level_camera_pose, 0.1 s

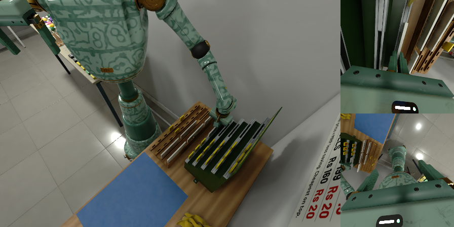R -388 244 399, 0 100 0, -100 0 3, 110. L 243 784 458, 0 100 0, -72 1 69, 5. Base. Camera 959, -3 82 57, 100 3 0
R403561350500600500400500503110 L561696364500600500428501569005 B500500500

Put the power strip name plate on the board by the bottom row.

L561697365500600500428500569000
